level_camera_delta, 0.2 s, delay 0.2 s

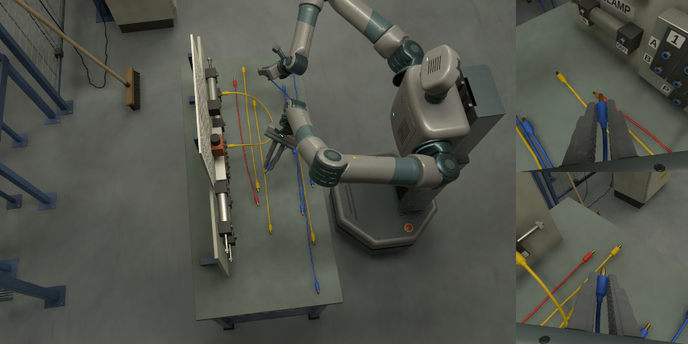R -43 1689 1163, -53 75 41, 74 16 66, 14. L -21 1688 716, -39 73 -56, -87 -9 49, 15. Base. Camera 2715, -4 93 38, 100 4 0

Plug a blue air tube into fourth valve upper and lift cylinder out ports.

R487470440491461507486 L487457536503540506486 B500500500
